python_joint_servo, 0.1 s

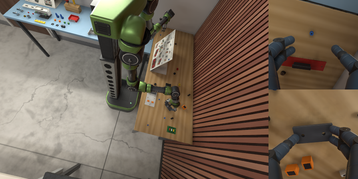R joints -2 1 100 -30 -73 -131, 516 -258 48, 0 0 -100, -70 71 0, 59, tips 0 -37 145, 12 39 147, -12 39 147. L joints 61 21 83 -24 -71 -143, 322 737 103, 0 0 -100, -11 99 0, 72, tips 0 45 145, 12 -44 147, -12 -44 147. Torso joints 699. Base. Camera 133 -630 1069, 1 41 -91, 97 21 11
right.servo_j([-0.032, 0.011, 1.745, -0.516, -1.279, -2.286])
right.gripper.move(0.059)
right.move_thumb(0.000, -0.037, 0.145)
right.move_index(0.012, 0.039, 0.147)
right.move_middle(-0.012, 0.039, 0.147)
left.servo_j([1.060, 0.358, 1.453, -0.410, -1.237, -2.498])
left.gripper.move(0.072)
left.move_thumb(0.000, 0.045, 0.145)
left.move_index(0.012, -0.044, 0.147)
left.move_middle(-0.012, -0.044, 0.147)
torso.move(0.699)
base.move(0.000, 0.000, 0.000)

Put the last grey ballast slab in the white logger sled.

right.servo_j([-0.036, -0.001, 1.763, -0.510, -1.279, -2.301])
right.gripper.move(0.044)
right.move_thumb(0.000, -0.018, 0.142)
right.move_index(0.012, 0.024, 0.145)
right.move_middle(-0.012, 0.024, 0.145)
left.gripper.move(0.071)
left.move_index(0.012, -0.044, 0.146)
